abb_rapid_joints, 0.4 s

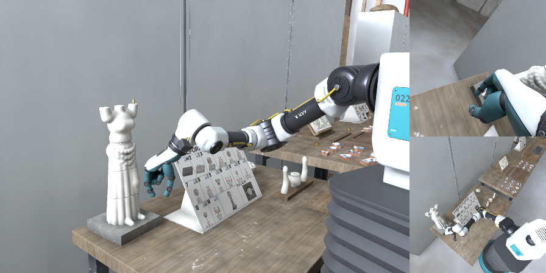R joints -2 56 114 28 -80 53, 428 -482 210, -5 -2 -100, 83 -56 -3, 13, tips 15 27 124, 15 66 126, 7 44 74, -10 40 66, -22 39 59. Torso joints 358. Base. Camera 784 352 585, -51 -83 -22, -86 52 1
MoveAbsJ [-1.7,56.5,114.2,27.6,-80.4,53.1], vmax, fine, tool0;
g_MoveTo 12.9;
Set_thumb [14.7,27.2,124.4];
Set_index [15.1,66.3,125.9];
Set_middle [6.7,43.9,73.6];
Set_ring [-9.8,40.3,65.7];
Set_little [-21.7,39.0,59.3];
Set_torso [357.7];
Set_base [0.0,0.0,0.0];

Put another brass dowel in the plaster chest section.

MoveAbsJ [-15.3,52.6,118.6,20.2,-67.9,54.6], vmax, fine, tool0;
g_MoveTo 12.7;
Set_thumb [14.6,27.4,124.4];
Set_index [14.9,66.1,125.9];
Set_middle [6.7,44.0,73.8];
Set_ring [-9.8,40.4,65.4];
Set_little [-21.6,39.1,58.5];
Set_base [0.1,0.1,0.0];
